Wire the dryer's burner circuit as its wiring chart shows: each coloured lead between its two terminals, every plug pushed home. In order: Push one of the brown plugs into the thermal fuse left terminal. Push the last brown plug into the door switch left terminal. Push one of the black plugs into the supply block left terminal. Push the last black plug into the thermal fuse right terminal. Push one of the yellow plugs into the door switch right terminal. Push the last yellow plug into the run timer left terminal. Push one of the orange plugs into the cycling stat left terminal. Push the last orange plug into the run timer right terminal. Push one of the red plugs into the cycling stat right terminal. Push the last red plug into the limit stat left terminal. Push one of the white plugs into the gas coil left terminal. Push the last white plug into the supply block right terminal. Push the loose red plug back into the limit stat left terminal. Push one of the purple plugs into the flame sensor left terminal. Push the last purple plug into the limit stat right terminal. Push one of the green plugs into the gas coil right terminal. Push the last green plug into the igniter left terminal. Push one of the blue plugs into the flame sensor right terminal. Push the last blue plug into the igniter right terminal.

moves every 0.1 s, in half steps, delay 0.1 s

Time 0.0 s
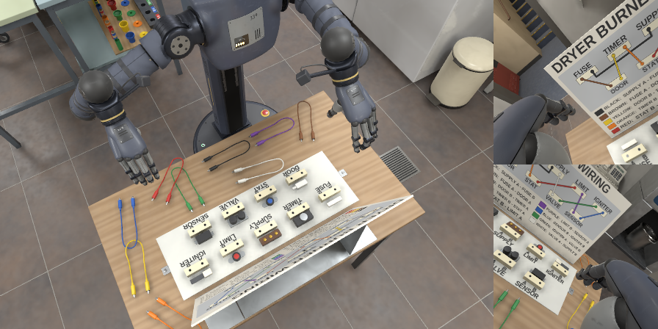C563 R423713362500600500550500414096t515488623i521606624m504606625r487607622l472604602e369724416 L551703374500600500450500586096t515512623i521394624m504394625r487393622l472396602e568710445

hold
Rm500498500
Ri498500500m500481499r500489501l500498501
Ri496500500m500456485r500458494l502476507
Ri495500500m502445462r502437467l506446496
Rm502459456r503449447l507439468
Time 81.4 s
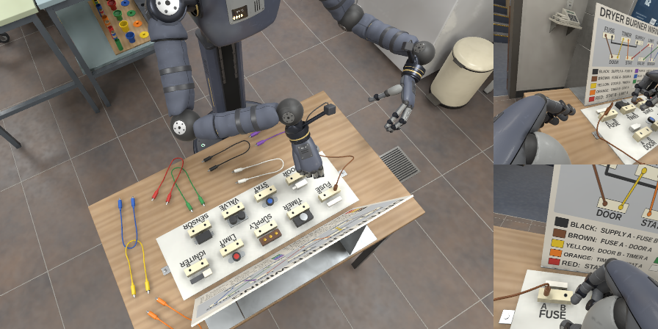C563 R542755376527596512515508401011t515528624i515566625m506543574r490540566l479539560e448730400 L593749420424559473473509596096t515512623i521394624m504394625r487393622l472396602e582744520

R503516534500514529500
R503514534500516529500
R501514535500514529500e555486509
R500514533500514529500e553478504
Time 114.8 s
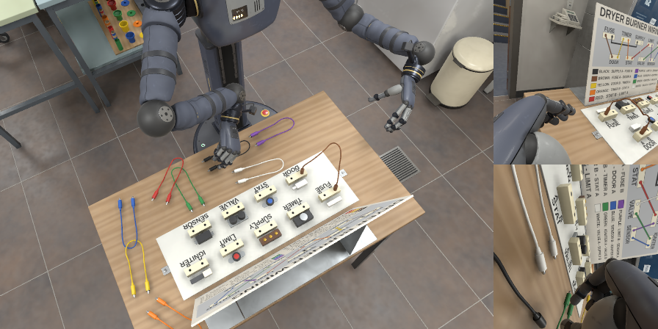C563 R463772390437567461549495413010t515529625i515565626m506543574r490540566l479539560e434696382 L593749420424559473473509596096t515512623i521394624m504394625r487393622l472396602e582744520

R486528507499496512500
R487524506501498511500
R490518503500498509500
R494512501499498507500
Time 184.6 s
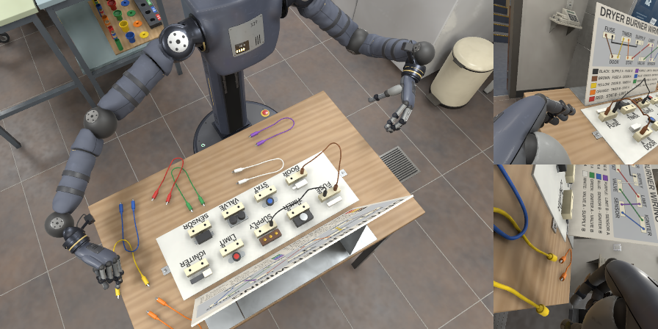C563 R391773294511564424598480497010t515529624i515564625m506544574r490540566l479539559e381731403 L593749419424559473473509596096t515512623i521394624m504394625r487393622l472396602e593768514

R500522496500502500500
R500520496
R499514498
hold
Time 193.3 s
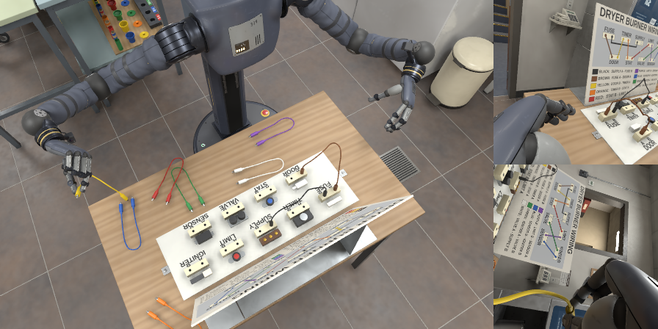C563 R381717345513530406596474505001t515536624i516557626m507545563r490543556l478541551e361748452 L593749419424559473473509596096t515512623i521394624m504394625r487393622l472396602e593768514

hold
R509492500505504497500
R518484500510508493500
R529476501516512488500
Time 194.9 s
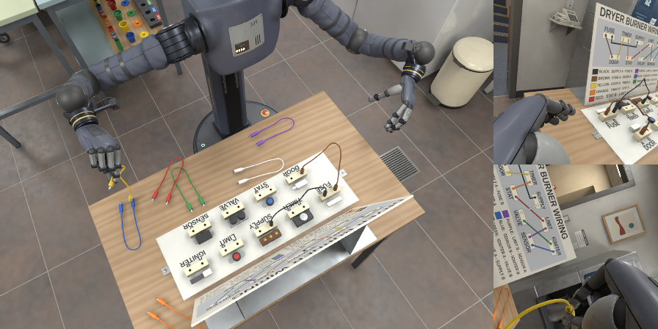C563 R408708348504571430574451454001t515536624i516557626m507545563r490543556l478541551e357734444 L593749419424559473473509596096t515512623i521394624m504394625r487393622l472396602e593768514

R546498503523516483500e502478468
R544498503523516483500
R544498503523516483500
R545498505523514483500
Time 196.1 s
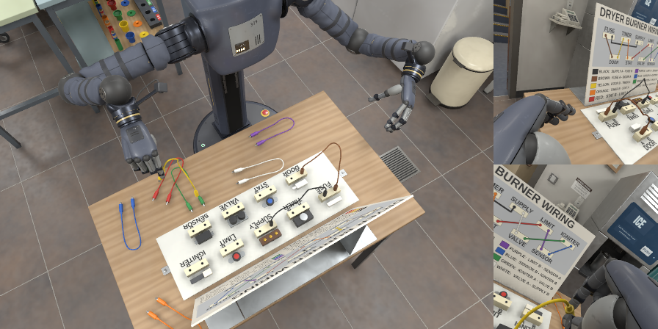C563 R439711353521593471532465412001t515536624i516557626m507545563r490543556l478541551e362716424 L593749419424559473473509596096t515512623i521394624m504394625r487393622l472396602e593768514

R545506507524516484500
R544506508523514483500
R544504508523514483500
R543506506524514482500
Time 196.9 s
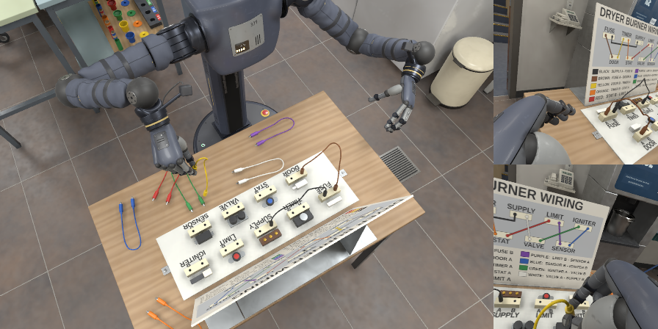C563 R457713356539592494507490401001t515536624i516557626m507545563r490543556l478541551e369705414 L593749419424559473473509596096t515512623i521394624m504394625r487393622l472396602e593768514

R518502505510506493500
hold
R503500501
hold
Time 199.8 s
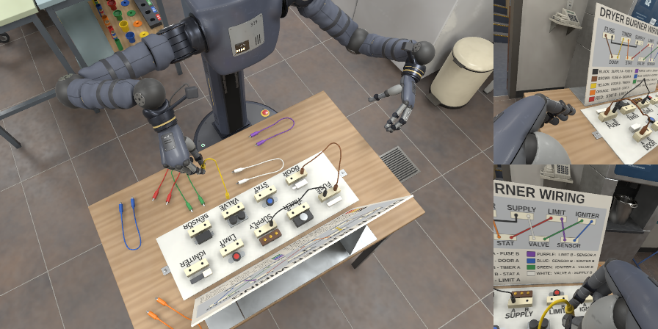C563 R460714357543590498504496400001t515536624i516557626m507545563r490543556l478541551e370704412 L593749419424559473473509596096t515512623i521394624m504394625r487393622l472396602e593768514

R492516515509506491500t501511496
R500520524515508489500t501510497i502488496
R516520528515508489500t501509497
R537516531513508489500i502489496
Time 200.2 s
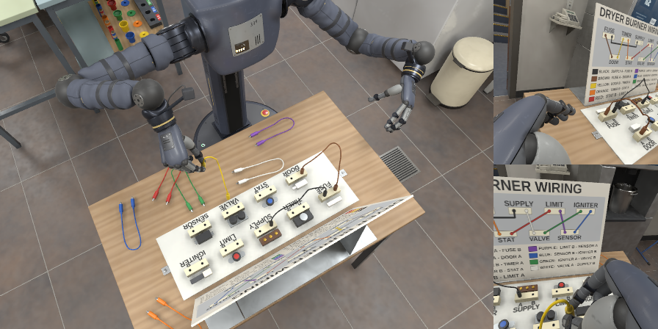C563 R461718361549587503498504400001t515535624i516557626m507545563r490543556l478541551e368706414 L593749419424559473473509596096t515512623i521394624m504394625r487393622l472396602e593768514

R555510531511506490500t501509497i502490496
R562508532510504493500
R559510531508504494500
R557520531506504495500t501509498i501491497
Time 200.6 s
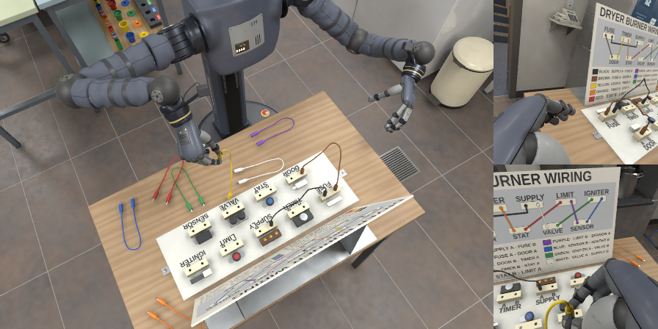C563 R473720368554584507495512401001t515535624i516557625m507545563r490543556l478541551e373700409 L594749419424559473473509596096t515512623i521394624m504394625r487393622l472396602e593768514

R555528527505504496500
R556532524505502496500e531464476
R557534522505502496500
R555534518503502496500
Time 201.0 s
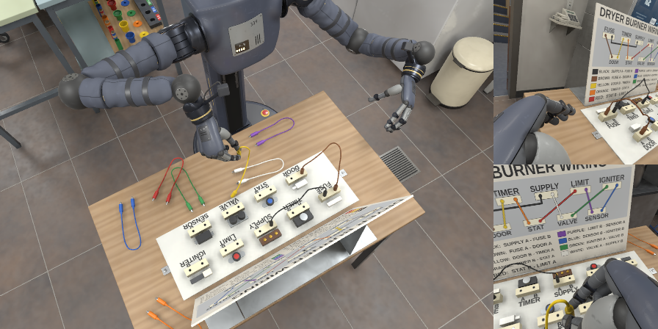C563 R485726373557582508493515401001t515535625i516557625m507545563r490543556l478541551e380693404 L593749419424559473473509596096t515512623i521394624m504394625r487393622l472396602e593767515

R554536516504502498500t500507498i501492498e545464474
R553540514t500504499i501495499m500499501r500500501l500500501
R554544512501502497500m500499503r500499502l501500502e556464473
R552548511m500499504r500499503l501499503e559464474
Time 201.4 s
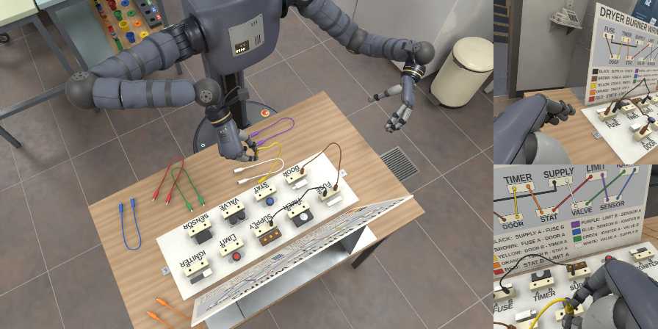C563 R497735376558581509492517402001t515535625i516558626m507545564r490543557l478541552e391686398 L593749419424559473473509596096t515512623i521394624m504394625r487393622l472396602e593768514

R549548510e564464476
R548548508e568468476
R547548506t501506498i501493498
R546548504t501505498i501494498
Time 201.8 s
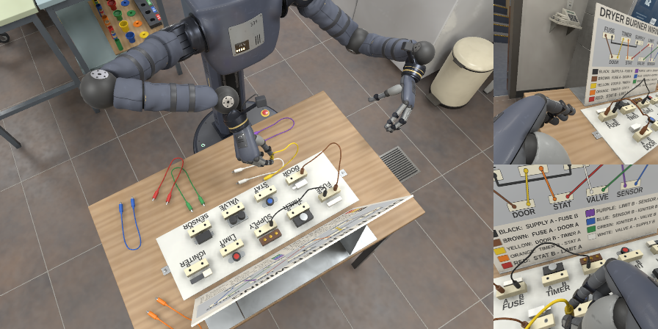C563 R509747378559581509492517402001t516535625i516557626m507544567r490542559l479540554e405680393 L594749419424559473473509596096t515512623i521394624m504394625r487393622l472396602e593767515

R547550500
R541556498t500504499
R534562497i500495499m500500501r500499501
R527560496500500500500l500500501
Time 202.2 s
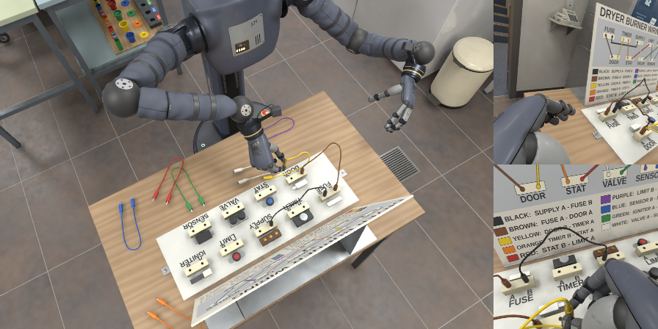C563 R517758378559581509492517402001t516534625i516557626m507544567r490542560l479540554e418683387 L594749419424559473473509596096t515512623i521394624m504394625r487393622l472396602e593767515

R521554497
R514538498
R510522497
R507512497e514500498
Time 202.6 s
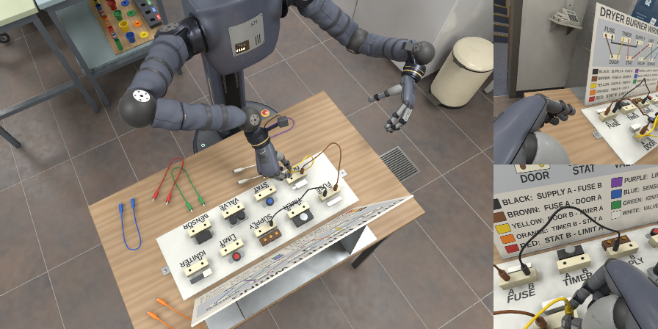C563 R520766377559580509492517402001t516534625i516557626m507544568r490541560l479540555e424688384 L594749419424559473473509596096t515512623i521394624m504394625r487393622l472396602e593767515

R505510497
R504506498
R502506499
R502502499e507494501
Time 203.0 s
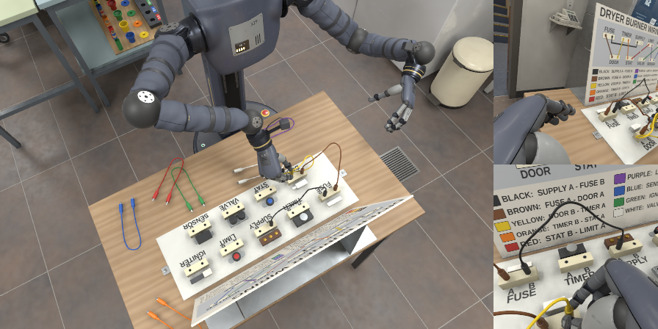C563 R521768377559581509492517402001t516534625i516557626m507544568r490541560l479540555e426688384 L594749419424559473473509596096t515512623i521394624m504394625r487393622l472396602e593767515

hold
hold
hold
hold
R500502500e504494500 L500502500
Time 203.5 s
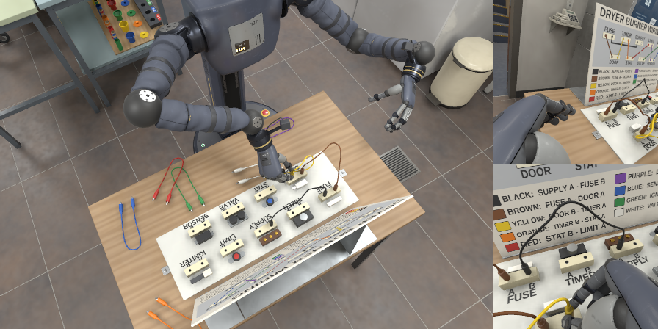C563 R521768377559580509492517402001t516534625i516557626m507544568r490541560l479540555e427687384 L593749419424559473473509596096t515512623i521394624m504394625r487393622l472396602e593767515

Re513484500 Le495492503
Re518474500 Le492484506
Re520470499 Le492482506
R498500501e518474500 L498500501e493484503
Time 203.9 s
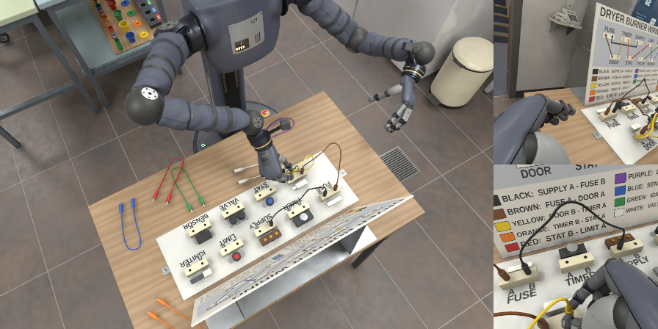C563 R522768377559580509492517402001t516534625i516557626m507544568r490541560l479540555e430683384 L594749419424559473473509596096t515512623i521394624m504394625r487393622l472396602e591765516

L498498501
hold
L500500500
hold
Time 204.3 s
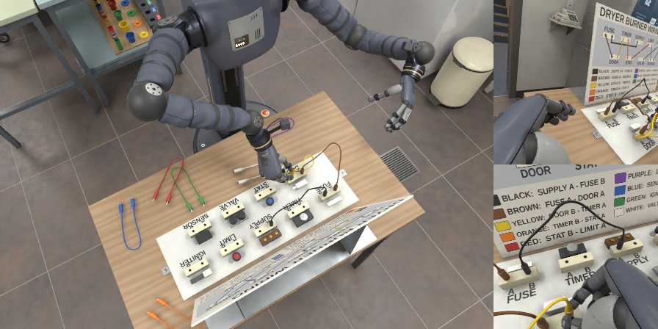C563 R521768377559580509492517402001t516534625i516557626m507544568r490541560l479540555e431681384 L593749420424559473473509596096t515512623i521394624m504394625r487393622l472396602e591764516

hold
R500498500497488499500
R501498497493476499500
R500500496492472497500
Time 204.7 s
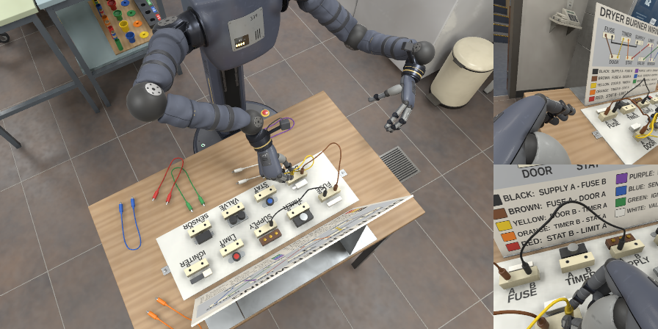C563 R522768377558580512498516401001t516534625i516557626m507544568r490541560l479540555e429681384 L594749420424559473473509596096t515512623i521394624m504394625r487393622l472396602e591764516

R501500497494472496500
R501500497494472496500
R500500496492472497500
R500500496492472497500
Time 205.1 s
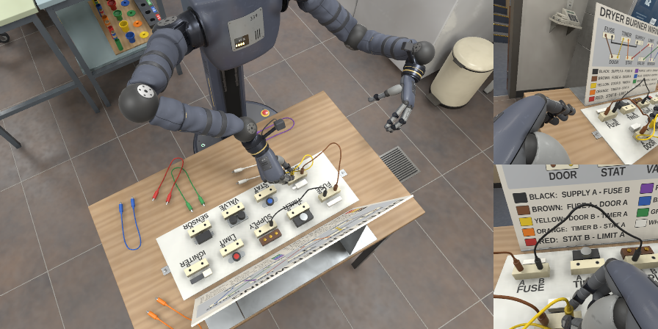C563 R522768376557580519519510402001t516534625i516557626m507544568r490541560l479540555e424682384 L593749420424559473473509596096t515512623i521394624m504394625r487393622l472396602e591764516

R501498497492472497500
R501498497493472499500
R500500500495474498500
R500500500496484497500
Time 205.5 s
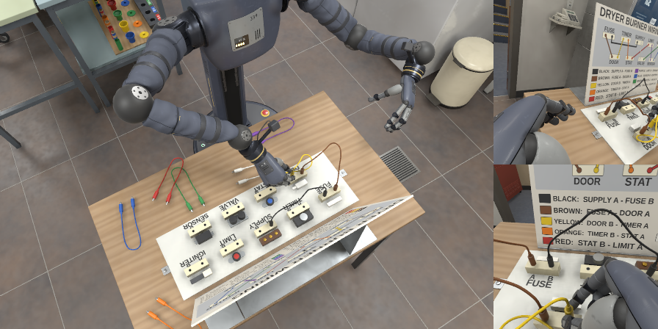C563 R522768376553581526538505408001t516534625i516557626m507544568r490541560l479540555e421683385 L593749420424559473473509596096t515512623i521394624m504394625r487393622l472396602e591764516

hold
hold
hold
R502504499501500497500e506496499
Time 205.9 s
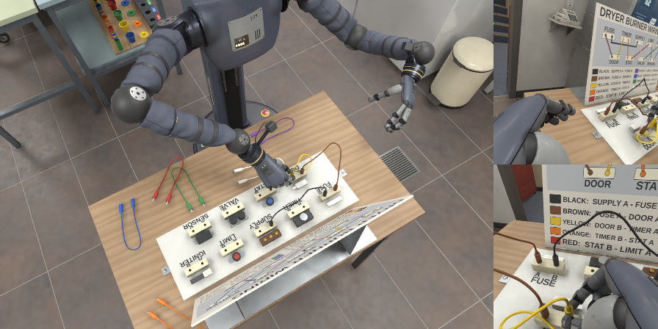C563 R522768376552580528543503410001t516534625i516557626m507544568r490541560l479540555e421683384 L593749420424559473473509596096t515512623i521394624m504394625r487393622l472396602e591764516

R502506499t499506499i501494498
R500508500501500497500t499506498e506500499
R500508500r500500499l500500499
Rm500500499
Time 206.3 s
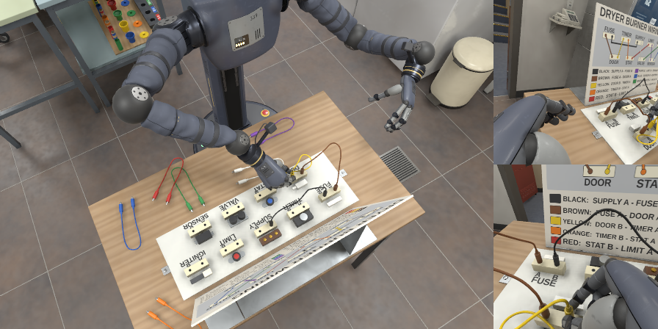C563 R522770376554579529543503410001t515535625i516557626m507544568r490541560l479540555e422683384 L593749420424559473473509596096t515512623i521394624m504394625r487393622l472396602e591764516

R499502498
hold
hold
hold
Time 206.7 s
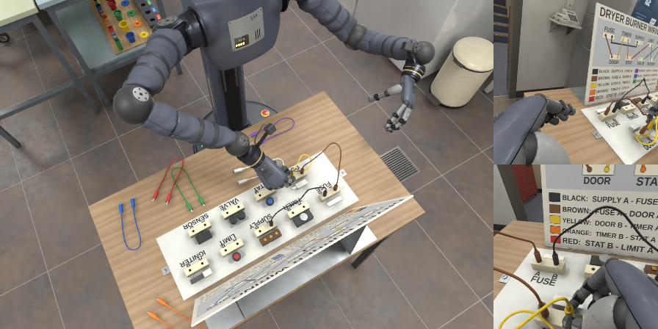C563 R522770376554579529543503410001t515534624i516557626m507544567r490541560l478540554e422683384 L593749420424559473473509596096t515512623i521394624m504394625r487393622l472396602e591764516

R498502501e506496499
R498504501
R498506501
R497508499e504500500
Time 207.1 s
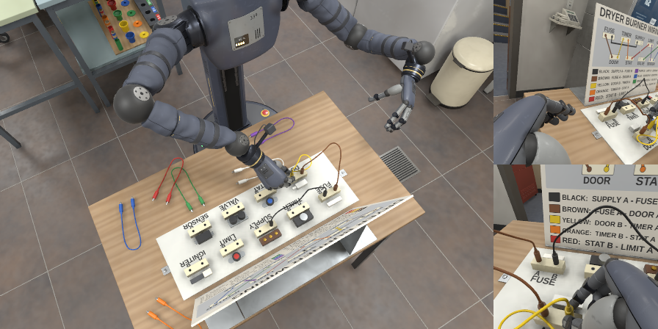C563 R522770376554579529543503410001t515535624i516557626m507544567r490541560l478540554e422683384 L593749420424559473473509596096t515512623i521394624m504394625r487393622l472396602e591763516

Rt501507498i501494497
Rt501508498i501493497m500500499r500501499l500501499
R501502502t501509498i501492497m500500498r500501498
Rt501510497i501491497m500500497r500501498l500501498
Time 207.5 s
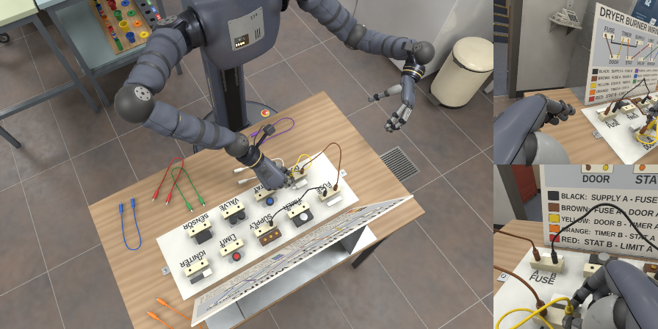C563 R521771376554579528543503410001t515535624i516556625m507544566r490542559l478541553e423683384 L593749420424559473473509596096t515512623i521394624m504394625r487393622l472396602e591764516

Rt502512496i502489496r500501498
Rm500501498r500501498
R501504502t501511497
Rl500500499
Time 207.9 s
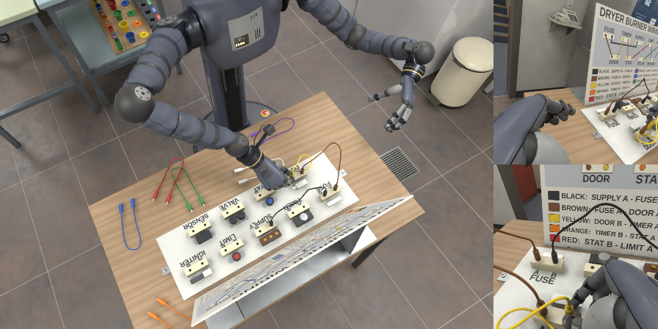C563 R521771376554579528543503410000t515536624i516557625m507545563r490543556l478541552e423683384 L593749420424559473473509596096t515512623i521394624m504394625r487393622l472396602e591764516

R500504500
hold
hold
hold
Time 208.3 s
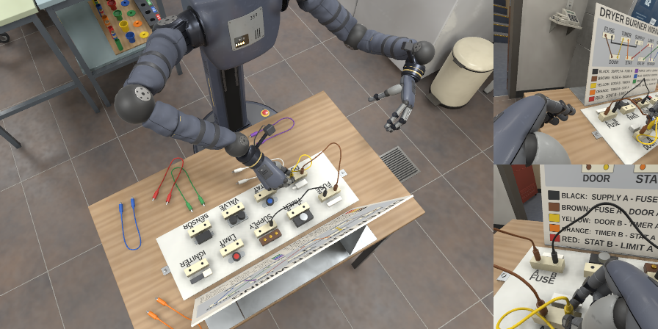C563 R521771376554579528543503410001t515535624i516556625m507545563r490543556l478541551e423683384 L593749420424559473473509596096t515512623i521394624m504394625r487393622l472396602e591764516

Rt501508497i501492497
Rt500503499i500497499
Rt500499500i500501500
Rt500498500i500502500
Rt500497500i500503500
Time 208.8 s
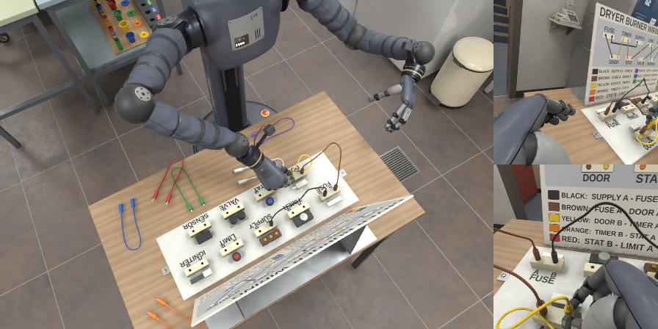C563 R521772376554579529543503410003t515534624i516558625m507545563r490543556l478541551e423683384 L593749420424559473473509596096t515512623i521394624m504394625r487393622l472396602e591764516

Rt500496500i500504500
Rt500497500
Ri499503500m500498503r500499502l501499503
Rm500500504r500498506
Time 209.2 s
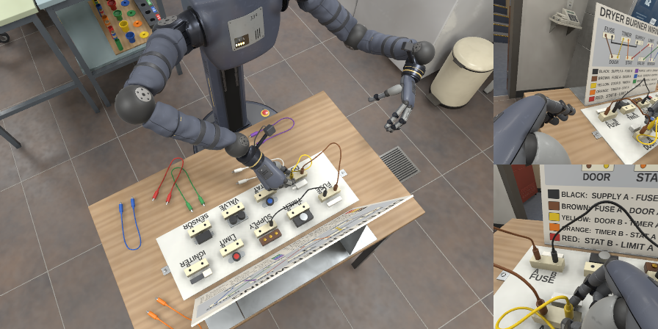C563 R521772376554579529543503410008t515530624i516562625m507545564r490543557l478541551e423683384 L593749420424559473473509596096t515512623i521394624m504394625r487393622l472396602e591764516

Rm500499507r500499505l501498506
Rm500500504
Rr500500502l500500503
Rm499500502r500500502l500500502
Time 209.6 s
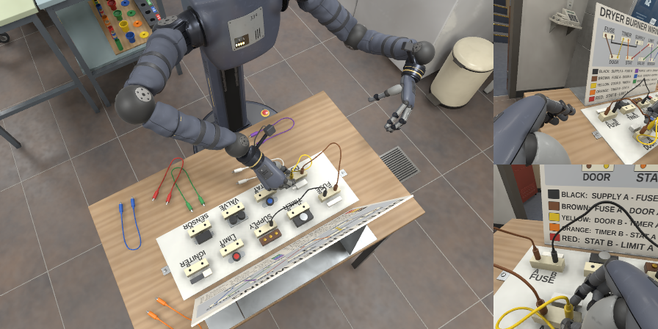C563 R521772376554579529543503410008t515530624i515563625m506544570r490541563l478539558e423683384 L593749420424559473473509596096t515512623i521394624m504394625r487393622l472396602e591764516

R500498500r500500502l500500502
R501494502m500500502r500500502
R504492505m500500502
R504494503m500500502r500499501l500500501
R501496502m500500502r500499501
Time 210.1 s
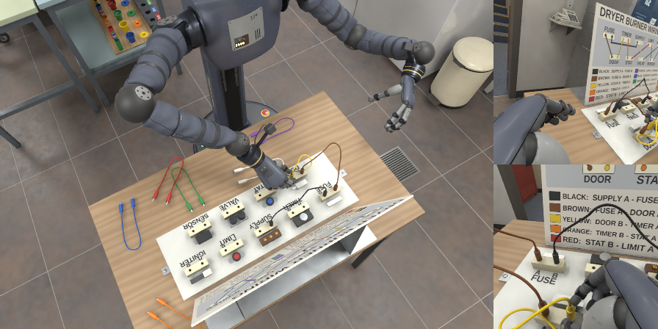C563 R522770376554579529543503410008t515530624i515563625m506544573r490541565l478539559e424682384 L593749420424559473473509596096t515512623i521394624m504394625r487393622l472396602e591764516

Rm500500502r500499501
hold
Rr500500501
hold
Re493508499
